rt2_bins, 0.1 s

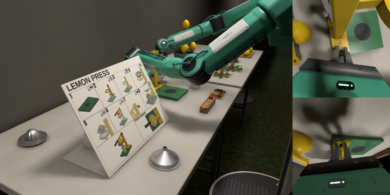R 647 -33 42, -13 49 -86, -97 -26 0, 16. L 657 79 43, -21 -46 -86, -91 42 0, 16. Base. Camera 158 1221 500, 38 -84 -39, -91 -41 0

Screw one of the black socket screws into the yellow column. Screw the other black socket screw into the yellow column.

0 128 128 128 127 128 171 219 128 128 128 129 128 169 218 128 128 128
